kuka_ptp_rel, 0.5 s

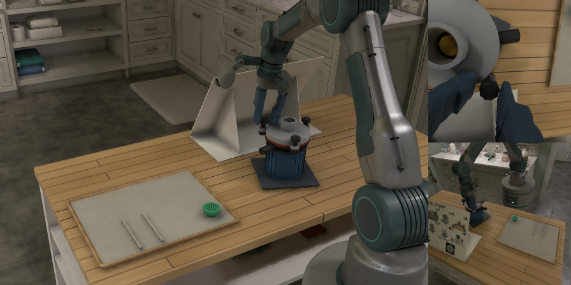R joints 7 32 89 9 58 -1, 625 -41 167, 3 13 -99, 20 97 14, 34. Torso joints 185. Camera -511 624 805, 80 -37 -48, -41 -91 2

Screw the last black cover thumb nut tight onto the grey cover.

PTP_REL {A1 -1.20, A2 2.14, A3 -3.91, A4 -5.70, A5 8.10, A6 -57.92}
